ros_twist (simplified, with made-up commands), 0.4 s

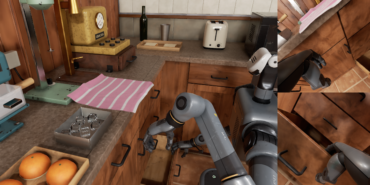R 391 -262 243, 32 3 -95, 94 10 32, 59, tips 16 10 124, 27 87 125, 6 85 124, -16 84 121. L 430 292 781, -8 0 -100, -100 0 8, 42, tips 17 -18 124, 26 -76 124, 6 -76 125, -15 -76 121. Camera 328 882 1301, 27 -85 -44, -96 -29 -1

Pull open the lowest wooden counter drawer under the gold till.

right_twist: {linear: {x: -0.159, y: 0.000, z: -0.002}, angular: {x: 0.00, y: 0.00, z: 0.00}}
right_gripper: {position: 0.057}
right_thumb: {thumb_x: 0.000, thumb_y: 0.000, thumb_z: 0.000}
right_index: {index_x: 0.002, index_y: -0.005, index_z: 0.000}
right_middle: {middle_x: 0.000, middle_y: 0.000, middle_z: 0.000}
right_ring: {ring_x: 0.000, ring_y: 0.000, ring_z: 0.000}
left_twist: {linear: {x: 0.000, y: 0.000, z: 0.000}, angular: {x: 0.00, y: 0.00, z: 0.00}}
left_gripper: {position: 0.042}
left_thumb: {thumb_x: 0.000, thumb_y: 0.000, thumb_z: 0.000}
left_index: {index_x: 0.000, index_y: 0.000, index_z: 0.000}
left_middle: {middle_x: 0.000, middle_y: 0.000, middle_z: 0.000}
left_ring: {ring_x: 0.000, ring_y: 0.000, ring_z: 0.000}
